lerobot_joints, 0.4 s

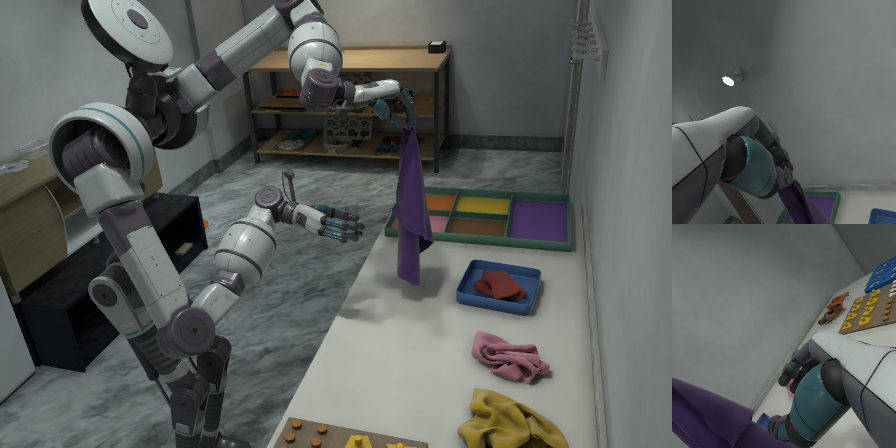R joints 41 21 -62 126 -44 -99 147, 616 4 268, 91 33 -25, 34 -94 0, 45, tips 22 25 153, 30 91 155, 6 90 155. L joints 139 25 -117 112 48 -97 114, 756 77 528, 50 29 -81, -71 -40 -58, 0, tips 24 -57 151, 30 -67 153, 6 -65 155. Torso joints 531. Base. Camera 917 -1452 1024, -21 87 -45, 98 20 -7
{"right_j1.pos": 41.4, "right_j2.pos": 21.3, "right_j3.pos": -62.0, "right_j4.pos": 125.9, "right_j5.pos": -44.4, "right_j6.pos": -99.0, "right_j7.pos": 146.8, "right_grip.pos": 38, "right_thumb_x.pos": 21.7, "right_thumb_y.pos": 25.3, "right_thumb_z.pos": 153.0, "right_index_x.pos": 29.9, "right_index_y.pos": 90.7, "right_index_z.pos": 154.8, "right_middle_x.pos": 5.7, "right_middle_y.pos": 90.5, "right_middle_z.pos": 154.5, "left_j1.pos": 139.2, "left_j2.pos": 24.6, "left_j3.pos": -117.1, "left_j4.pos": 112.0, "left_j5.pos": 47.8, "left_j6.pos": -97.4, "left_j7.pos": 113.9, "left_grip.pos": 0, "left_thumb_x.pos": 23.9, "left_thumb_y.pos": -57.4, "left_thumb_z.pos": 151.3, "left_index_x.pos": 29.8, "left_index_y.pos": -67.0, "left_index_z.pos": 152.6, "left_middle_x.pos": 6.2, "left_middle_y.pos": -64.5, "left_middle_z.pos": 155.4, "t1.pos": 531.2, "forward.pos": 0.0, "left.pos": 0.0, "turn_left.pos": 0.0}

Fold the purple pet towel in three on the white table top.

{"right_j1.pos": 40.9, "right_j2.pos": 20.5, "right_j3.pos": -61.0, "right_j4.pos": 125.7, "right_j5.pos": -44.9, "right_j6.pos": -98.3, "right_j7.pos": 145.9, "right_grip.pos": 38, "right_thumb_x.pos": 21.8, "right_thumb_y.pos": 25.0, "right_thumb_z.pos": 153.0, "right_index_x.pos": 29.9, "right_index_y.pos": 91.2, "right_index_z.pos": 154.7, "right_middle_x.pos": 5.8, "right_middle_y.pos": 90.7, "right_middle_z.pos": 154.5, "left_j1.pos": 139.5, "left_j2.pos": 24.6, "left_j3.pos": -116.9, "left_j4.pos": 112.0, "left_j5.pos": 48.0, "left_j6.pos": -97.5, "left_j7.pos": 113.7, "left_grip.pos": 0, "left_thumb_x.pos": 25.2, "left_thumb_y.pos": -81.3, "left_thumb_z.pos": 139.8, "left_index_x.pos": 29.6, "left_index_y.pos": -53.6, "left_index_z.pos": 146.5, "left_middle_x.pos": 6.9, "left_middle_y.pos": -52.8, "left_middle_z.pos": 149.1, "t1.pos": 530.4, "forward.pos": 0.0, "left.pos": 0.0, "turn_left.pos": 0.0}
